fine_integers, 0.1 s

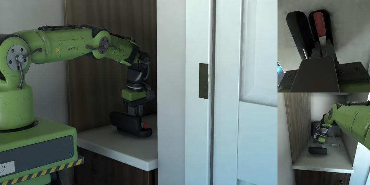R 198 -573 45, 17 -9 -98, -2 -100 8, 16. Camera -963 486 451, 72 -67 -19, -68 -73 -1
19804,-57348,4542,30451,-155,2654,1556

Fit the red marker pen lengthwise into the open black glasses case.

19867,-57448,2991,30339,-285,2683,816
